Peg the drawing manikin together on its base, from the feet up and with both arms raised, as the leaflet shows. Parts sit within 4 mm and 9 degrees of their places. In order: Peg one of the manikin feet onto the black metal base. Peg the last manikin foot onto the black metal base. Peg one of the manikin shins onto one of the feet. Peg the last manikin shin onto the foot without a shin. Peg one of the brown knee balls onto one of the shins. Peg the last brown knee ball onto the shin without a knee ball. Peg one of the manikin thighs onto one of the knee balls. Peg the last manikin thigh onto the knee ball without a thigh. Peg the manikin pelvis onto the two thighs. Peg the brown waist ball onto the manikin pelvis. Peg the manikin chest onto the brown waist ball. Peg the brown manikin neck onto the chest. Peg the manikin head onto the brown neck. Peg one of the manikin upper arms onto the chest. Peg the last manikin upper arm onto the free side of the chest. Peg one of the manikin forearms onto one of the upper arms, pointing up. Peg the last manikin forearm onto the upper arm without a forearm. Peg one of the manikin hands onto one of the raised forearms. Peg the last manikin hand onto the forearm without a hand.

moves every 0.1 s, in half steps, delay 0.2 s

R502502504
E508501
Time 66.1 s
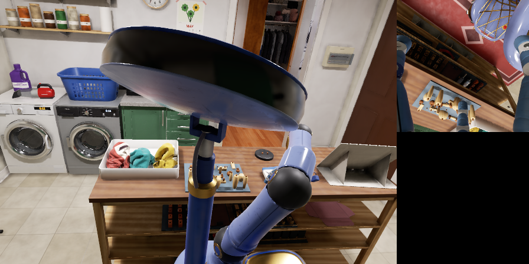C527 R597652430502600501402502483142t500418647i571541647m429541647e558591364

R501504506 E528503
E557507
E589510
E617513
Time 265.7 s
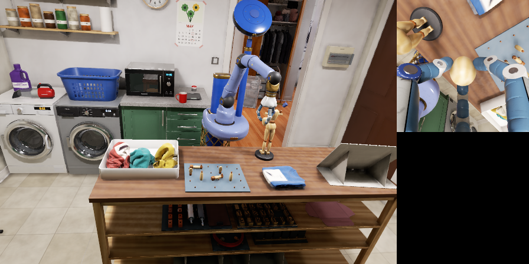C527 R615635575500600499413500450032t500476646i520513646m479512646e585565650

R545428555
R545428553
R543432553
R537438550
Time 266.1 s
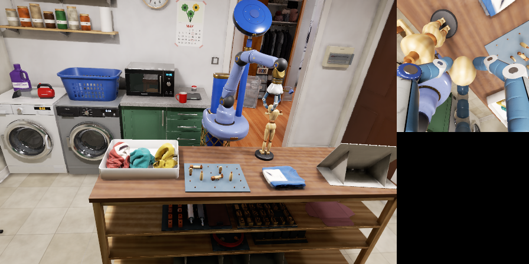C527 R625619587500600499413500450032t500476646i521512646m479512646e583563657

R530454545
R523472536
R517506525
R508534513
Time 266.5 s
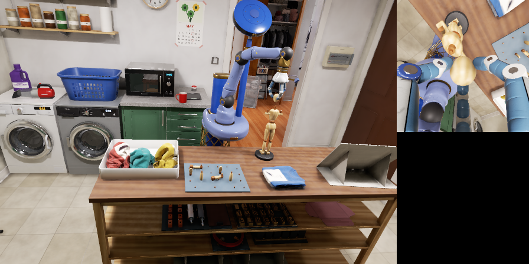C527 R633606598500600499413500450032t500476646i521512646m479512646e584563660

R503536505502500498500
R500526502
R500514500
hold
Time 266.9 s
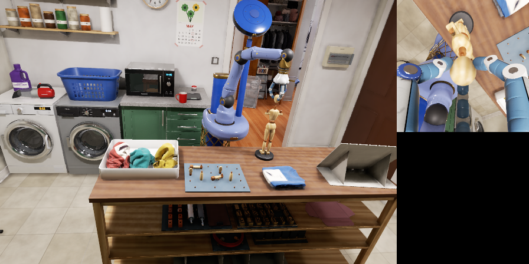C527 R636610602500600500414501450032t500476646i521512646m479512646e583562661

Rm509496497
hold
hold
R498502502
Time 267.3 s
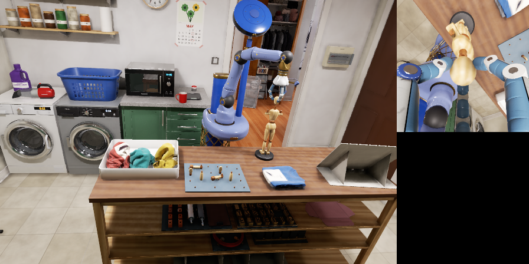C527 R636612602501600501414501450032t500476646i521512646m480512646e583562662

R498506502
R500508502
R500508500
R500510500
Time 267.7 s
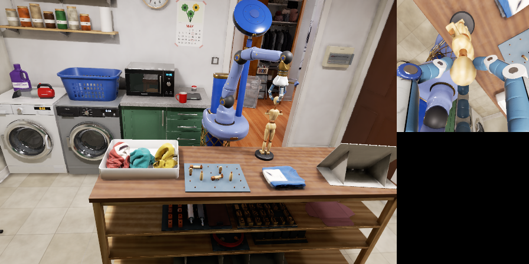C527 R636613602501600501414501450032t500476646i521512646m480512646e583562662

R498510500
R500506500
hold
hold
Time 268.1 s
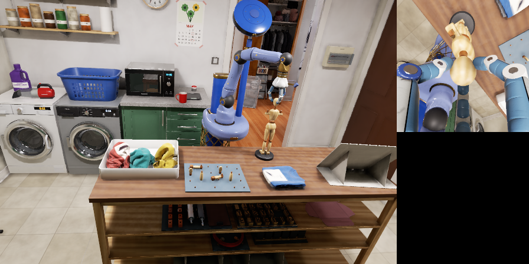C527 R636615602501600501414501450032t500476646i521512646m480512646e582562662

hold
R498504500
R498508500t500506498i493496498m506496498
R500506500t500502499i497499499m502499499
Rt500499500i501500500m499500500
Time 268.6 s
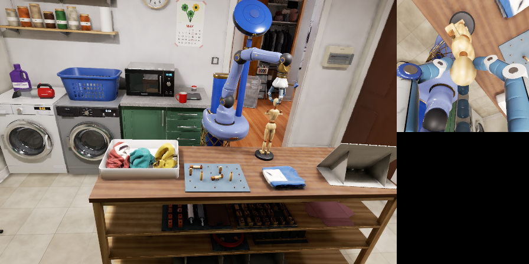C527 R636616602501600501414501450032t500476646i521512646m480512646e582562662

Rt500498500i501500500m499501500
Rt500498500i502501500m499501500
Rt500498500m498501500
Rt500495500i505503500m495502500
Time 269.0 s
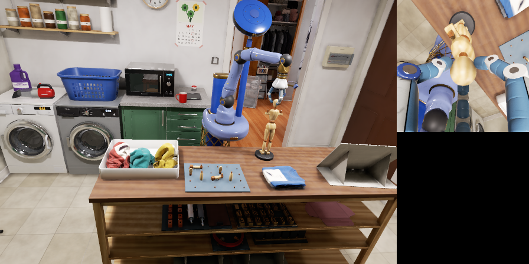C527 R636616602501600501414501450035t500475646i522513646m478513646e582562662

Rt500495500i504502500
Rm496502500
Rt500498500
hold
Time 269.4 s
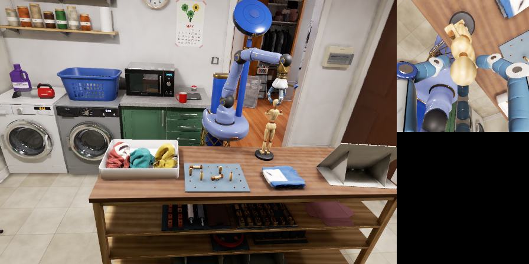C527 R636616602501600501414501450044t500470646i526515646m474515646e582562662

Ri501500500
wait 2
R500484500
R500466500
R500446502500498500500
R496432499
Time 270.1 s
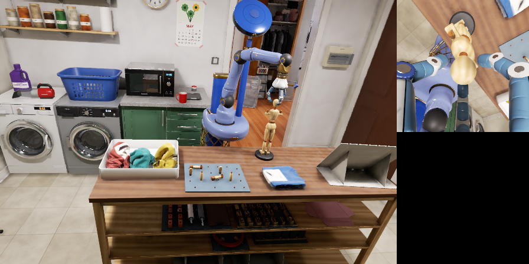C527 R636615602501600501414501450048t500468647i528516647m472516646e582562662

R487436494500494500500
R474452486500490502500t500503500i498499500m502499500
R456478480500488502500t500503499i496498499m503498499
R443502476502488500500t500506499i492496498m507496498
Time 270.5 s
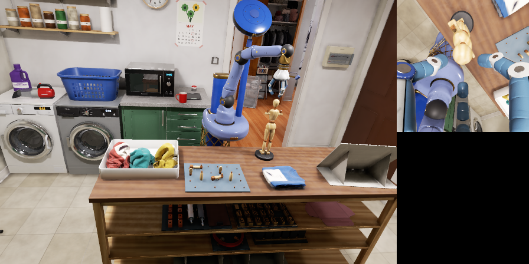C527 R635602601501600500415501447048t500468647i528516647m472516646e584562661

R431524472500486500500t500501500i499500500m501500500
R424542469500482500500t500503499i497498499m503498499
R424554469500482500500t500498501i503501501m498501501
R426562467500482502500i502501501
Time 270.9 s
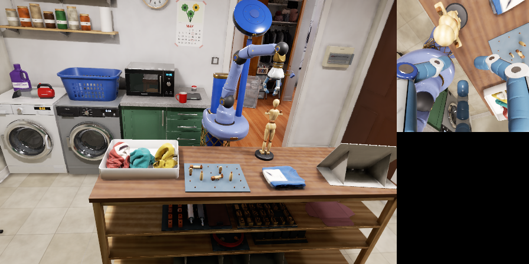C527 R622601596501600501421501439037t500473646i522513645m477513645e580562662

R424564469498482502500
R422566469498482500500
R424566469500480500500
R426568469500480502500
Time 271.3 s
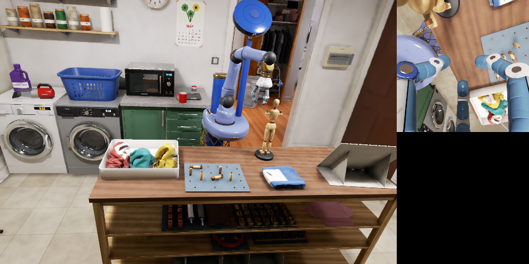C527 R605615589500600501430501429041t500471647i525514646m475514646e576561664

R428566468498482502500
R426564465498482500500
R426566465498482500500
R426568467498482502500
